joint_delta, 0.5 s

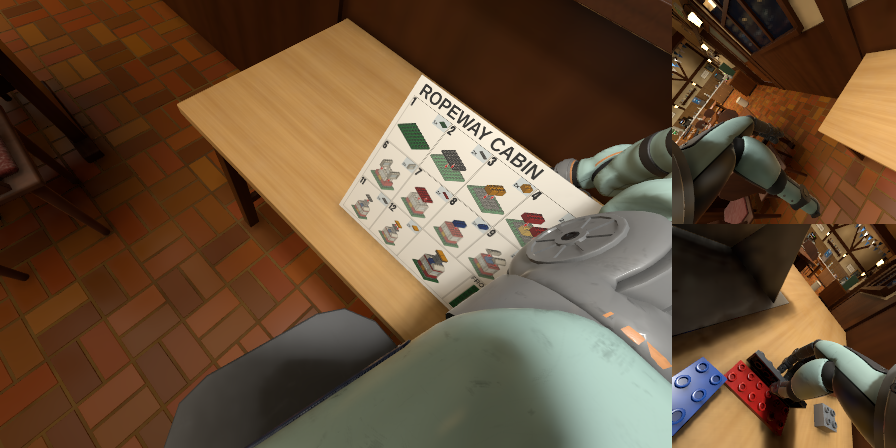R joints 33 109 -103 89 33 47 21, 236 -607 726, 0 0 -100, 92 38 0, 13, tips 13 35 105, 18 63 105, 3 58 105. L joints 149 49 -94 100 130 -94 109, 468 3 1179, 0 0 -100, -100 0 0, 81, tips 13 10 103, 18 -89 104, 3 -90 105. Torso joints 183. Base. Head -30 55. Camera 155 -39 1278, 32 -29 -90, -49 -87 10

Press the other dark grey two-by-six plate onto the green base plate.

R510505511517503469523492t500500500i500492500m500494500 B500500500 E501500
